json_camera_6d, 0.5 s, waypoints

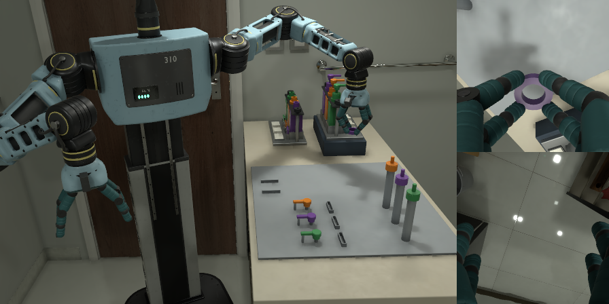R -275 136 851, 4 90 43, 93 -19 30, 112, tips 19 -66 131, 19 66 131, -19 66 131, -19 -66 131. L 398 -76 1329, 6 90 43, -85 -17 49, 13, tips 19 13 130, 19 -16 131, -19 -16 130, -19 18 131. Base. Camera 720, -4 -90 -43
{"right": {"position": [-0.275, 0.136, 0.851], "rotation": [-0.354, -0.386, 0.852, 0.934, -0.187, 0.304], "gripper": 0.112, "thumb": [0.019, -0.066, 0.131], "index": [0.019, 0.066, 0.131], "middle": [-0.019, 0.066, 0.131], "ring": [-0.019, -0.066, 0.131]}, "left": {"position": [0.398, -0.076, 1.329], "rotation": [-0.517, 0.394, -0.760, -0.854, -0.172, 0.492], "gripper": 0.013, "thumb": [0.019, 0.013, 0.130], "index": [0.019, -0.016, 0.131], "middle": [-0.019, -0.016, 0.130], "ring": [-0.019, 0.018, 0.131]}, "base": [0.000, 0.000, 0.000]}

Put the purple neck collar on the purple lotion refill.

{"right": {"position": [-0.275, 0.136, 0.851], "rotation": [-0.354, -0.386, 0.852, 0.934, -0.188, 0.303], "gripper": 0.112, "thumb": [0.019, -0.066, 0.131], "index": [0.019, 0.066, 0.131], "middle": [-0.019, 0.066, 0.131], "ring": [-0.019, -0.066, 0.131]}, "left": {"position": [0.380, -0.084, 1.321], "rotation": [-0.510, 0.384, -0.770, -0.859, -0.179, 0.480], "gripper": 0.001, "thumb": [0.019, 0.011, 0.129], "index": [0.019, -0.008, 0.128], "middle": [-0.019, -0.010, 0.129], "ring": [-0.019, 0.008, 0.127]}, "base": [0.000, 0.000, -0.001]}
